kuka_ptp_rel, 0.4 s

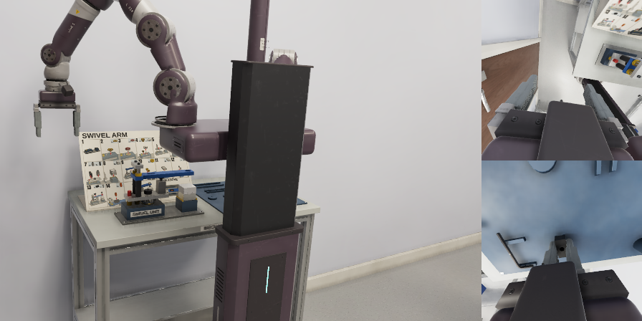R joints 35 55 45 64 1 16 -125, 378 -410 25, 0 0 -100, 100 -1 0, 19. L joints 54 21 10 114 0 34 -53, 268 474 313, 0 1 -100, 0 -100 -1, 94. Torso joints 856. Base. Camera -1060 650 551, 83 -52 -23, -51 -86 7

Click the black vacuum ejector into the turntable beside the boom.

R: PTP_REL {A1 -0.15, A2 -4.14, A3 0.63, A4 2.95, A5 -0.02, A6 0.53, A7 0.17}
R: GRIP(9.1)
L: PTP_REL {A1 0.09, A2 0.01, A3 0.01, A4 0.00, A5 0.04, A6 -0.01, A7 -0.12}
